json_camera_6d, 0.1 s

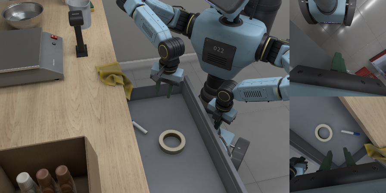R 72 -14 1091, -9 71 70, -94 -28 17, 36. L 313 128 1207, -2 71 70, 73 49 -47, 0. Camera 981, 1 -72 -70
{"right": {"position": [0.072, -0.014, 1.091], "rotation": [-0.318, 0.646, -0.694, -0.944, -0.282, 0.171], "gripper": 0.036}, "left": {"position": [0.313, 0.128, 1.207], "rotation": [0.680, -0.508, 0.529, 0.733, 0.488, -0.474], "gripper": 0.000}}

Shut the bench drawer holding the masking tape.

{"right": {"position": [0.030, -0.041, 1.113], "rotation": [-0.424, 0.618, -0.662, -0.903, -0.349, 0.252], "gripper": 0.036}, "left": {"position": [0.313, 0.128, 1.207], "rotation": [0.680, -0.507, 0.529, 0.733, 0.488, -0.474], "gripper": 0.000}}
